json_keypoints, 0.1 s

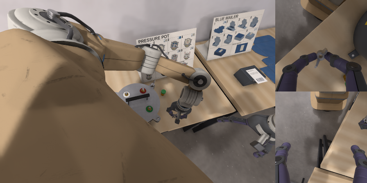R 399 -93 277, 0 0 -100, 0 100 0, 126, tips 0 -74 146, 0 74 147. L 345 112 99, 1 -1 -100, -53 85 -1, 13, tips 0 14 145, 0 -16 146. Base. Head 55 60. Camera 55 55 738, 28 41 -87, 82 -57 0
{"right": {"points": [398.8, -93.3, 397.1, 398.6, -166.5, 277.1, 398.6, -20.4, 277.0], "thumb": [0.0, -74.4, 146.1], "index": [0.0, 73.6, 146.7]}, "left": {"points": [344.0, 113.0, 218.5, 336.2, 126.2, 98.3, 354.0, 97.8, 98.7], "thumb": [0.0, 14.5, 145.5], "index": [0.0, -15.6, 145.8]}, "base": [0.0, 0.0, 0.000], "head": [0.959, 1.046]}

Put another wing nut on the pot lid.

{"right": {"points": [398.9, -93.4, 397.2, 398.8, -166.6, 277.3, 398.8, -20.5, 277.1]}, "left": {"points": [341.1, 113.8, 261.5, 335.6, 121.6, 141.4, 347.1, 105.2, 141.5], "thumb": [0.0, 2.3, 140.3], "index": [0.0, 1.3, 138.5]}, "base": [0.1, 0.0, 0.000]}
